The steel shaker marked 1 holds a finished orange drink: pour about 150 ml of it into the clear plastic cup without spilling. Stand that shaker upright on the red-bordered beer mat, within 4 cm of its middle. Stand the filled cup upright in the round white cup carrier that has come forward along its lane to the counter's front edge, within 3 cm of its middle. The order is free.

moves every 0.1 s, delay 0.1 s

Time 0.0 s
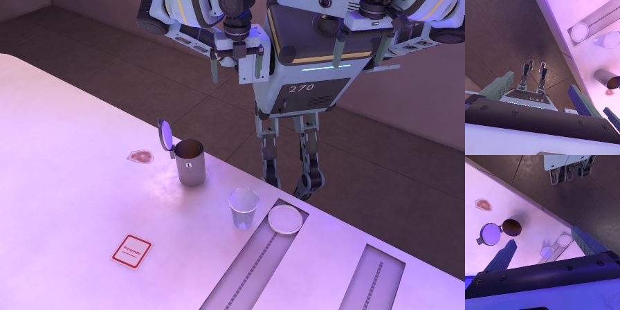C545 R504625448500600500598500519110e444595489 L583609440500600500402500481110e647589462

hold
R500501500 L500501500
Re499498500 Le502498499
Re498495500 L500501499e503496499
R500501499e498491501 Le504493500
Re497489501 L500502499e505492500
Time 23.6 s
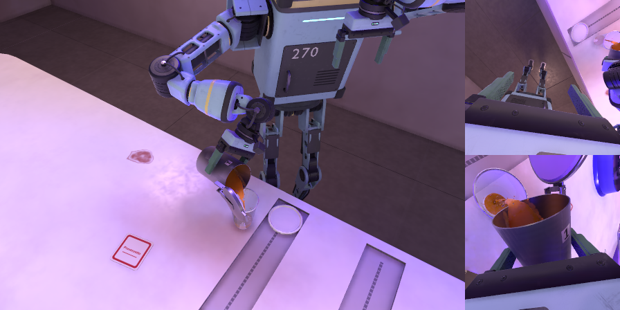C545 R492676402449576461433436463093e452630460 L583609440500600500402500481110e652573469

hold
hold
hold
hold
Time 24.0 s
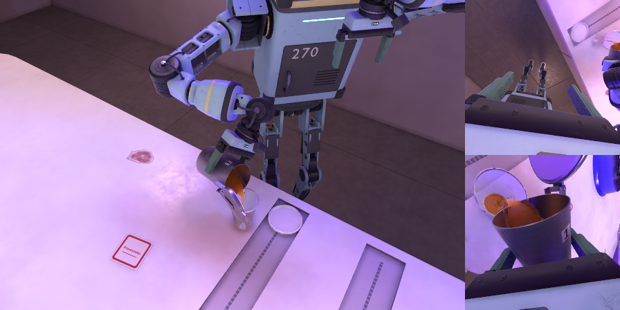C545 R492676402449576461433436463093e452630460 L583609440500600500402500481110e652573469

hold
hold
hold
hold
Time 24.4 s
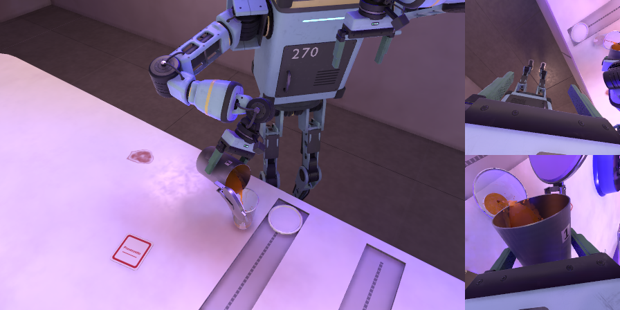C545 R492676402449576461433436463093e452630460 L583609440500600500402500481110e652573469

hold
hold
hold
hold
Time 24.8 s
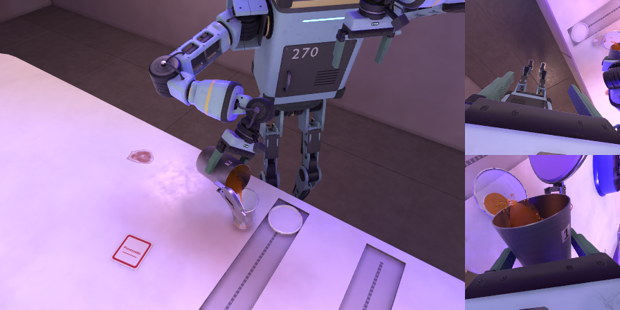C545 R492676402449576461433436463093e452630460 L583609440500600500402500481110e652573469

hold
hold
hold
hold
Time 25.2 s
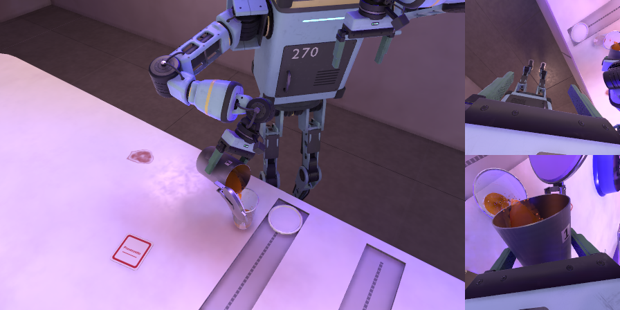C545 R492676402449576461433436463093e452630460 L583609440500600500402500481110e652573469

hold
hold
hold
hold
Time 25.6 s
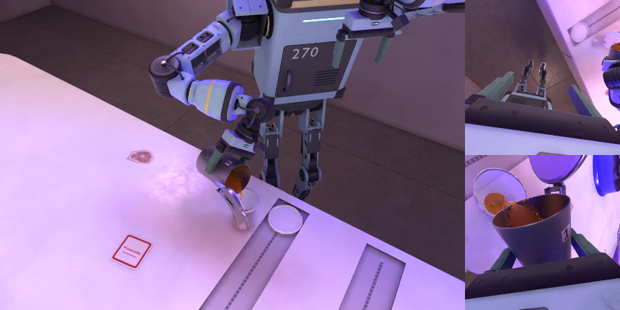C545 R492676402449576461433436463093e452630460 L583609440500600500402500481110e652573469

hold
hold
hold
hold
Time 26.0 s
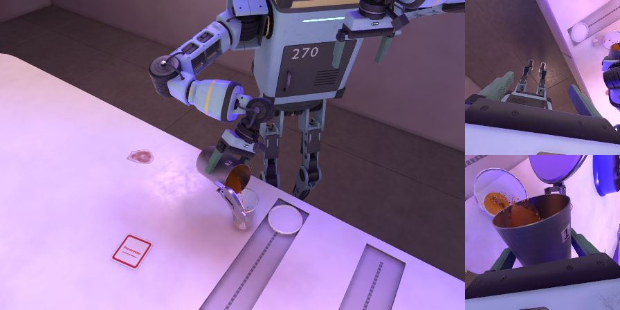C545 R492676402449576461433436463093e452630460 L583609440500600500402500481110e652573469

hold
hold
hold
hold
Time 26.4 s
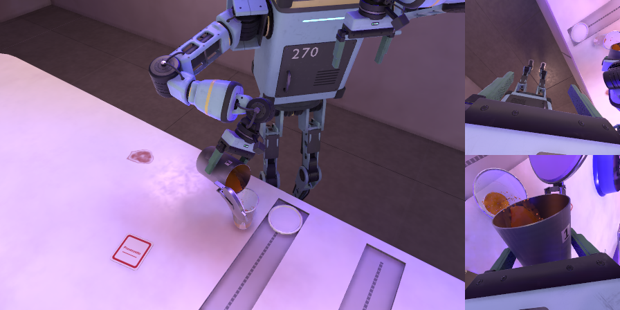C545 R492676402449576461433436463093e452630460 L583609440500600500402500481110e652573469

hold
hold
hold
hold
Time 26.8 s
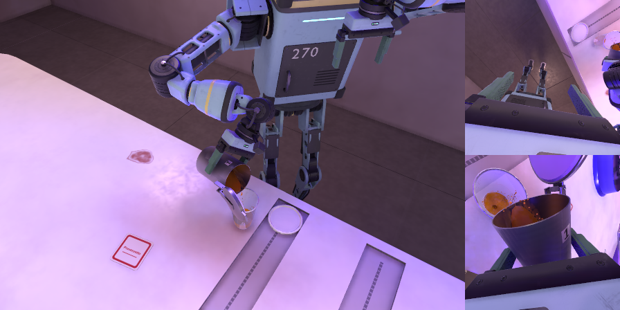C545 R492676402449576461433436463093e452630460 L583609440500600500402500481110e652573469

hold
hold
hold
hold
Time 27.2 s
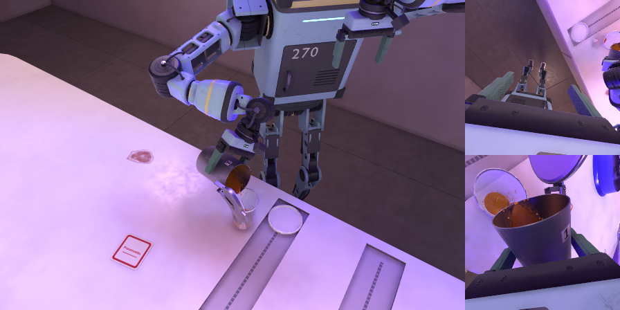C545 R492676402449576461433436463093e452630460 L583609440500600500402500481110e652573469

hold
hold
hold
hold
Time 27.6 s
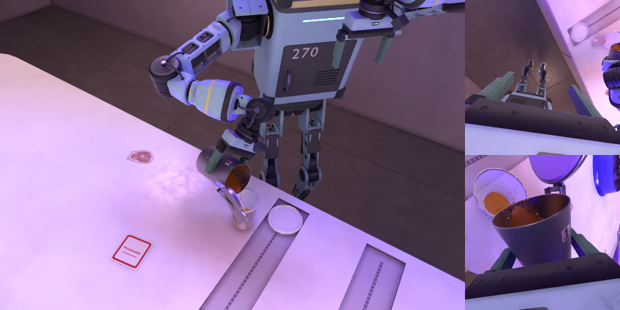C545 R492676402449576461433436463093e452630460 L583609440500600500402500481110e652573469

hold
hold
hold
hold
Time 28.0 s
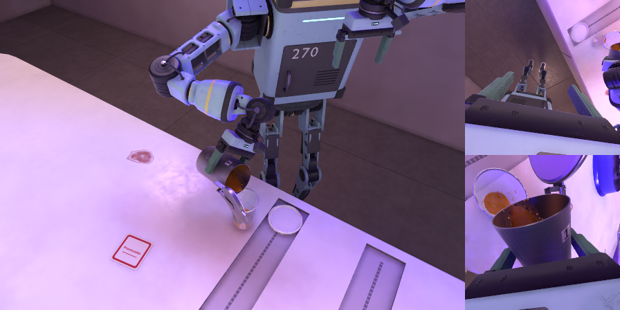C545 R492676402449576461433436463093e452630460 L583609440500600500402500481110e652573469

hold
hold
hold
hold
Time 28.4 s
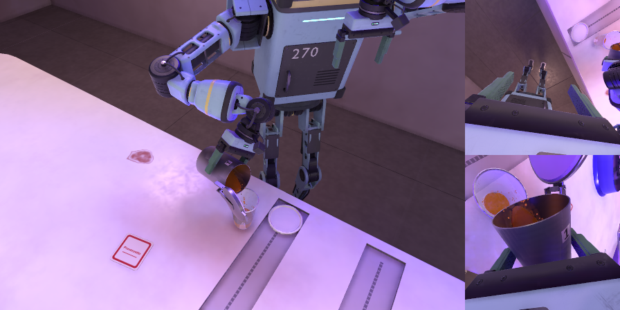C545 R492676402449576461433436463093e452630460 L583609440500600500402500481110e652573469

hold
hold
hold
hold
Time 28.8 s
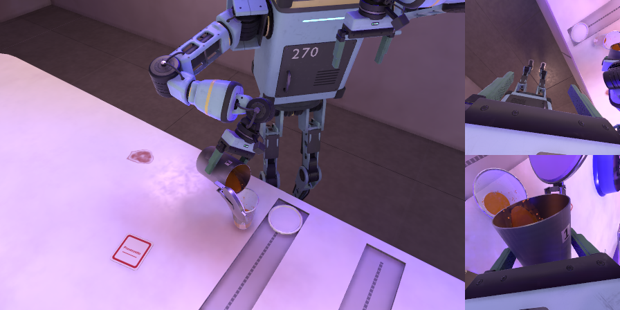C545 R492676402449576461433436463093e452630460 L583609440500600500402500481110e652573469

hold
hold
hold
hold
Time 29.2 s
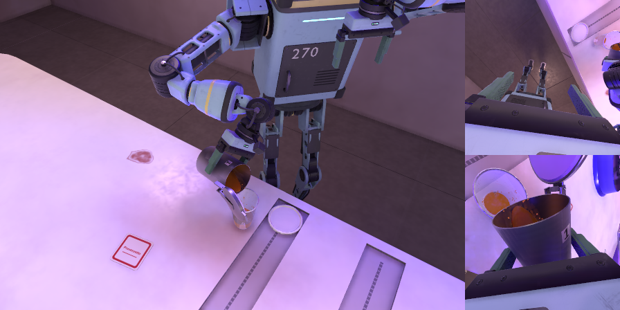C545 R492676402449576461433436463093e452630460 L583609440500600500402500481110e652573469

hold
hold
hold
hold
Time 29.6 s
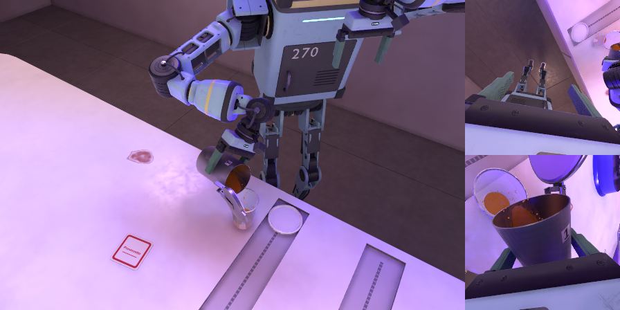C545 R492676402449576461433436463093e452630460 L583609440500600500402500481110e652573469

hold
hold
hold
hold
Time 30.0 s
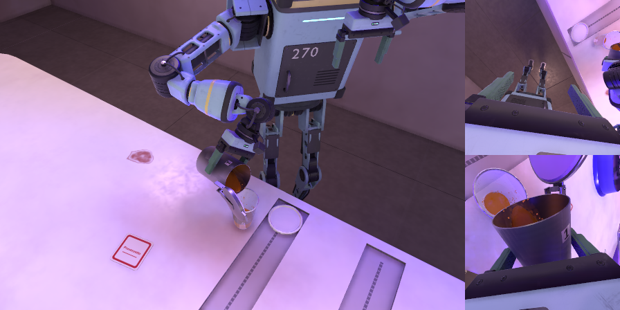C545 R492676402449576461433436463093e452630460 L583609440500600500402500481110e652573469

hold
hold
hold
R501498501
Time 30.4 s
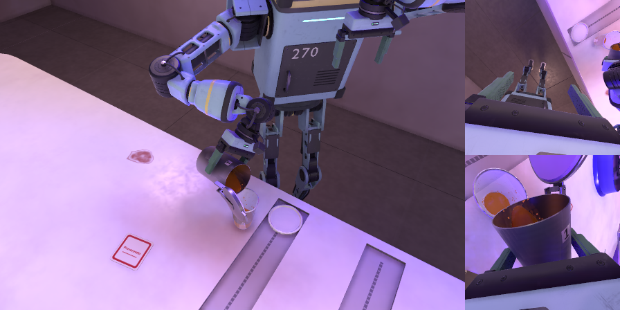C545 R492676402449576461433436463093e452630460 L583609440500600500402500481110e652573469

R501497501500500501500
R501497501
R501498501501500501500e501495498
Re501493497
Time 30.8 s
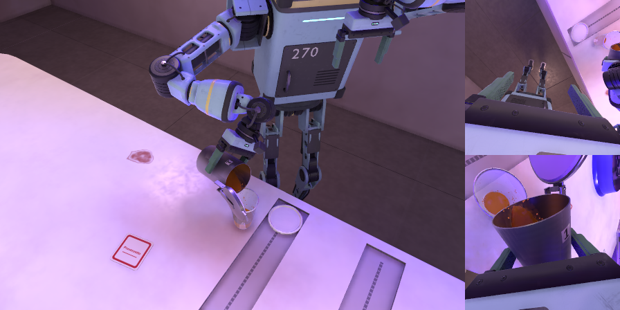C545 R492675402448576461434436462093e453629460 L583609440500600500402500481110e652573469

R500498500
R500499500501500501500
hold
R501498500501500501500e501495498
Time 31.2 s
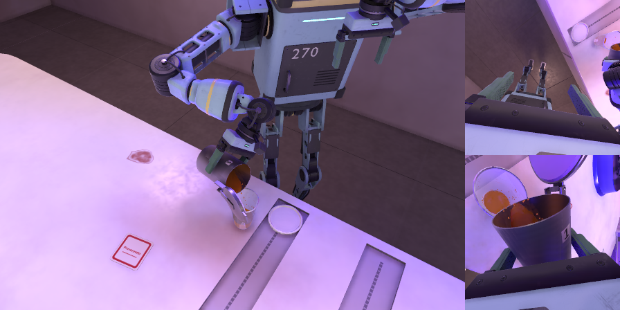C545 R492675402447576463434435461093e453628459 L583609440500600500402500481110e652573469

Re501493497
R501497500500500501500
Re501495498
R500498500501500501500
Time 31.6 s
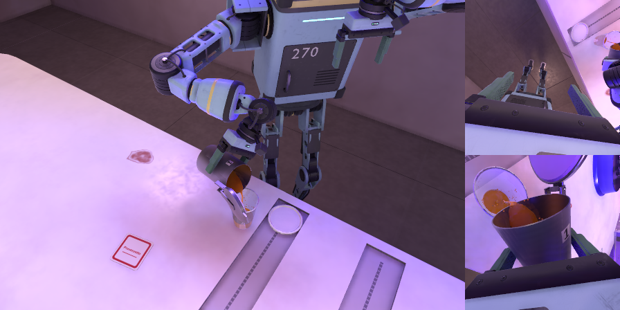C545 R492675402446576463435435461093e454626458 L583609440500600500402500481110e652573469

R500498500
R501499501501500501500
Re501495498
R500498500500500501500
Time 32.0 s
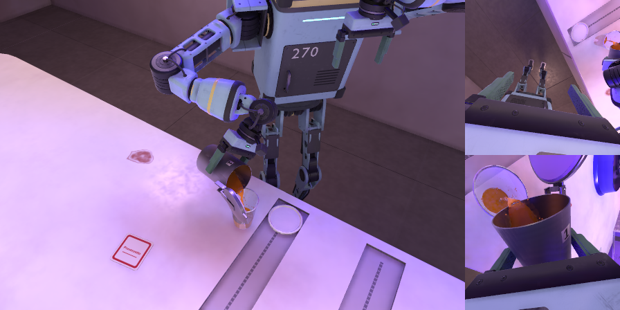C545 R492675402446576465436435460093e454625457 L583609440500600500402500481110e652573469

R500497500500500501500e501493497
R501498501501500501500
R501498500
R501498499500500501500
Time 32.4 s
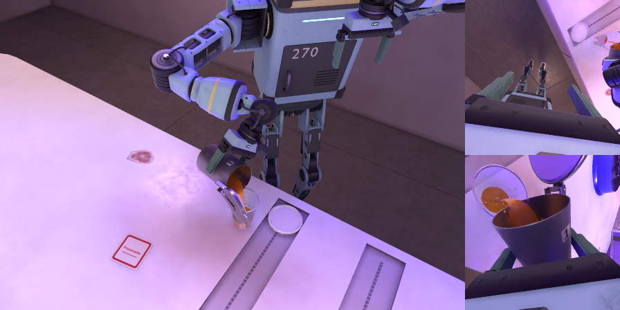C545 R492675402445576465436435459093e455623456 L583609440500600500402500481110e652573469

R500498500501500501500e502495498
Re502493497
R501498500
R501499500501500501500
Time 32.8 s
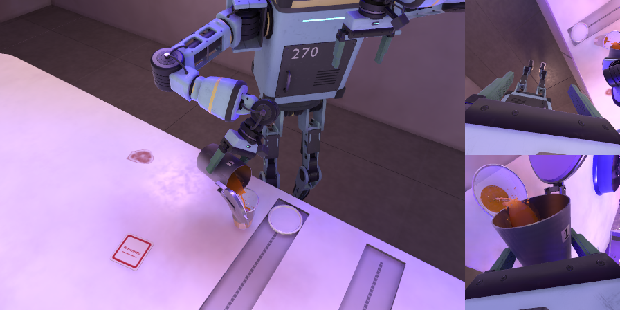C545 R492674402444576466437435458093e455622455 L583609440500600500402500481110e652573469

hold
R500498500500500501500e502494498
R500499501500500501500e502492498
R501498500501500501500e502493498
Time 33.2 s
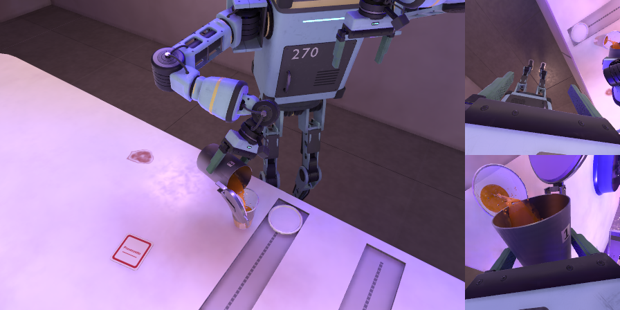C545 R492674402443575467438434458093e456620455 L583609440500600500402500481110e652573469

Re502495498
hold
hold
hold
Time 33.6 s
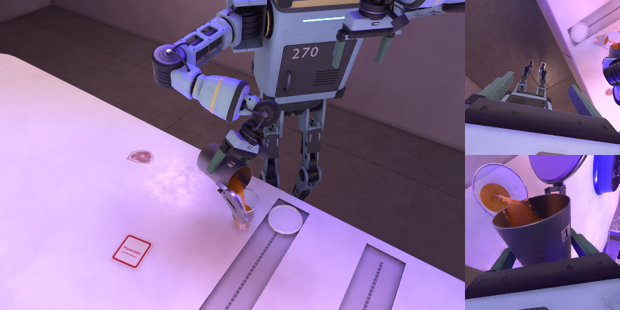C545 R492674402443575468438434457093e456619454 L583609440500600500402500481110e652573469

hold
hold
hold
hold
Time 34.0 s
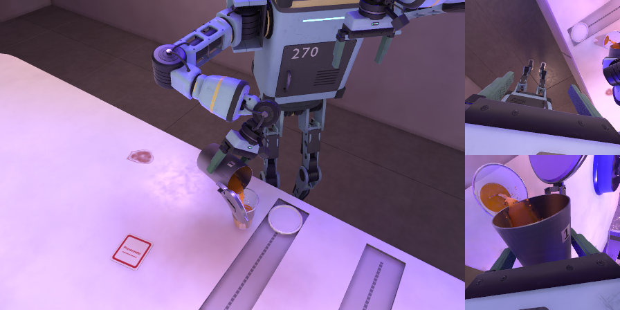C545 R492674402443575468438434457093e456618454 L583609440500600500402500481110e652573469

hold
hold
hold
hold
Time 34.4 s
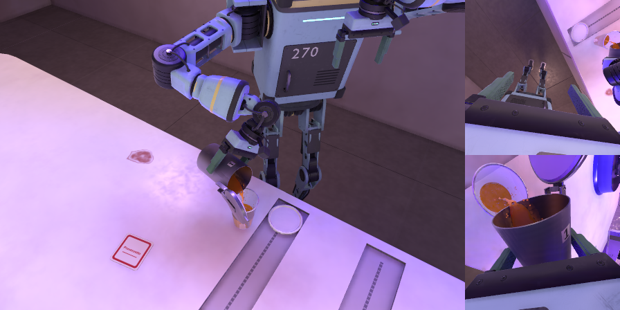C545 R492674402443575468438434457093e456618454 L583609440500600500402500481110e652573469

hold
hold
hold
hold
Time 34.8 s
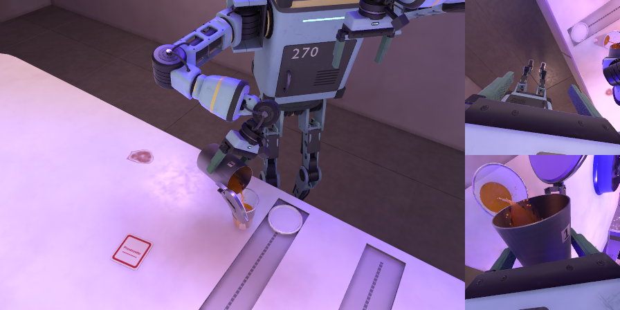C545 R492674402443575468438434457093e456618454 L583609440500600500402500481110e652573469

hold
hold
hold
hold
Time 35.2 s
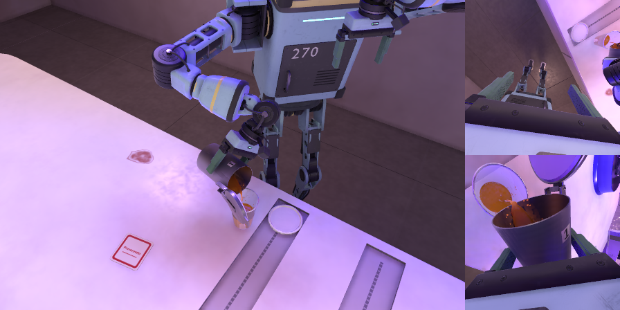C545 R492674402443575468438434457093e456619454 L583609440500600500402500481110e652573469

hold
hold
hold
hold
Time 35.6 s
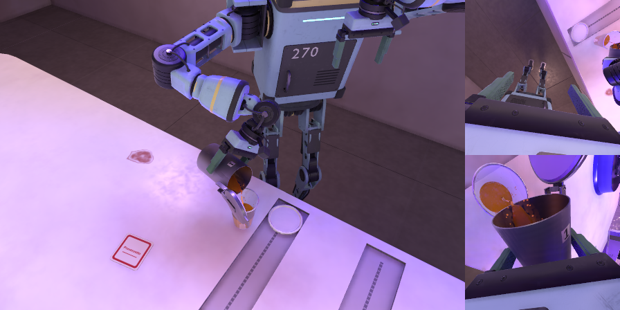C545 R492674402443575468438434457093e456618454 L583609440500600500402500481110e652573469

hold
hold
hold
hold
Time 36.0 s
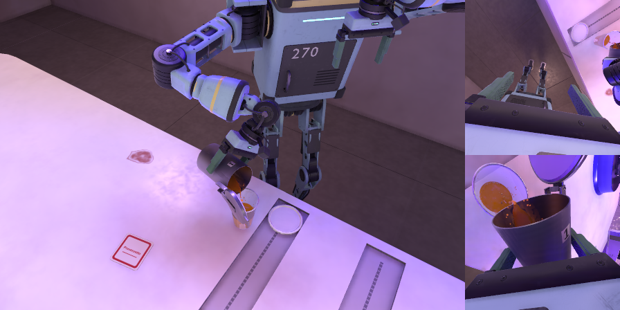C545 R492674402443575468438434457093e456618454 L583609440500600500402500481110e652573469

hold
hold
hold
hold
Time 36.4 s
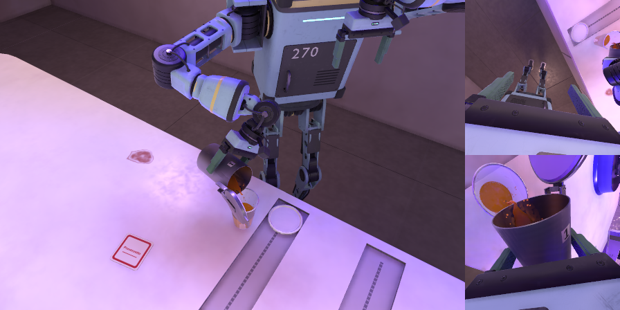C545 R492674402443575468438434457093e456618454 L583609440500600500402500481110e652573469

hold
hold
hold
hold
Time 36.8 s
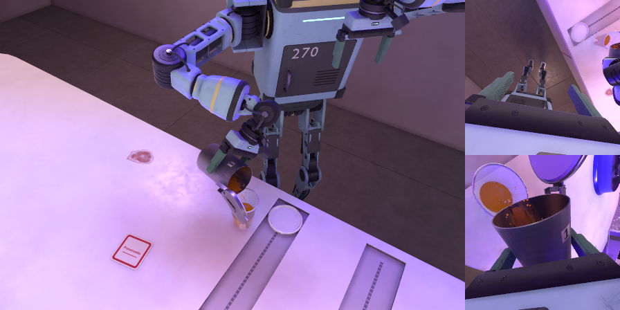C545 R492674402443575468438434457093e456618454 L583609440500600500402500481110e652573469

hold
hold
hold
hold
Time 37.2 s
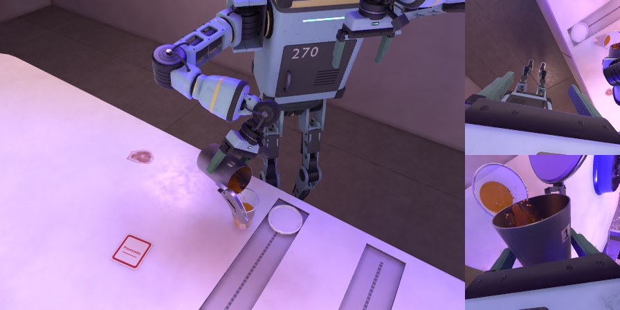C545 R492674402443575468438434457093e456618454 L583609440500600500402500481110e652573469

hold
hold
hold
hold
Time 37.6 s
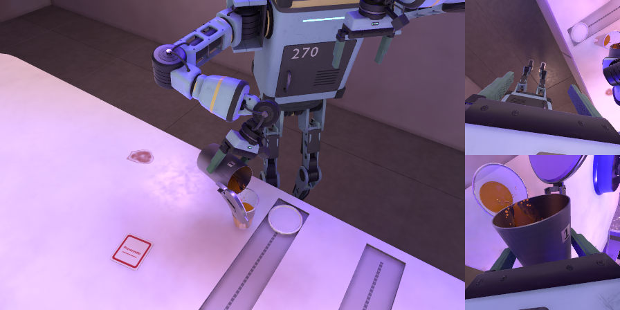C545 R492674402443575468438434457093e456618454 L583609440500600500402500481110e652573469

hold
hold
hold
hold
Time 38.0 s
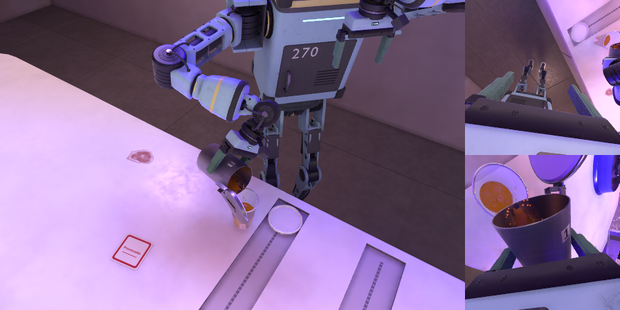C545 R492674402443575468438434457093e456618454 L583609440500600500402500481110e652573469

hold
hold
hold
hold
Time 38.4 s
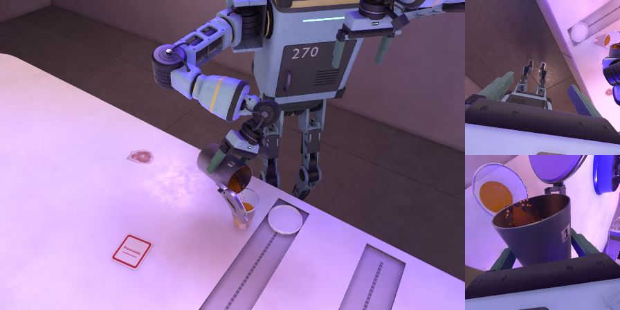C545 R492674402443575468438434457093e456618454 L583609440500600500402500481110e652573469

hold
hold
hold
hold
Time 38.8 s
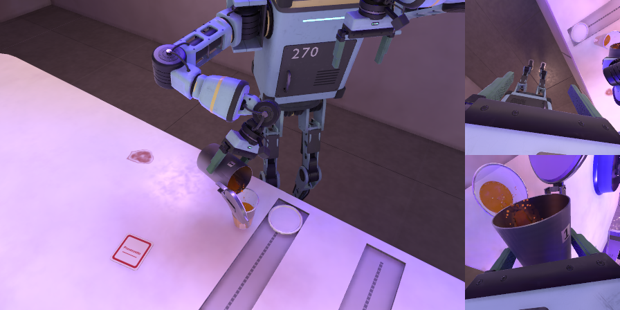C545 R492674402443575468438434457093e456618454 L583609440500600500402500481110e652573469

hold
hold
hold
hold
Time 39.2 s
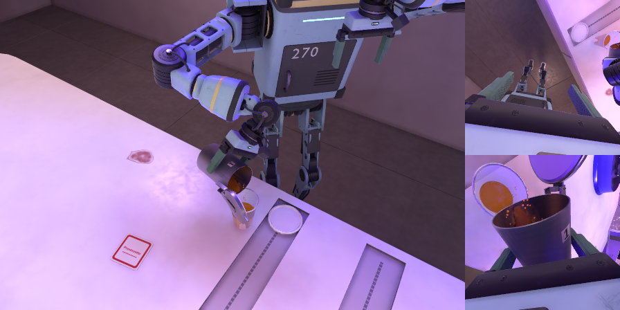C545 R492674402443575468438434457093e456618454 L583609440500600500402500481110e652573469

hold
hold
hold
hold
